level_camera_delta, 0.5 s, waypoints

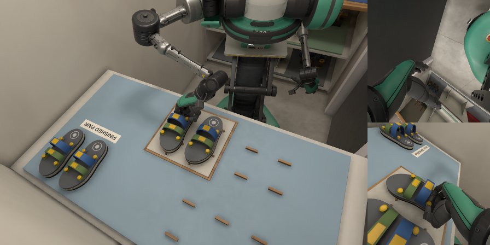R -59 704 508, -5 98 -19, -91 3 41, 3, tips 18 34 106, 18 58 108, 6 44 64, -10 42 57, -22 41 53. L 545 943 872, -5 61 79, -72 -57 39, 96, tips 15 12 123, 21 -106 124, 4 -106 125, -13 -107 122, -28 -104 102. Base. Camera 1596, -8 81 58, 99 10 0

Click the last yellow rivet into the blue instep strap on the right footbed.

R499501500500500500497t500502499i500496498m500500500r500500500l501499500 B500500500
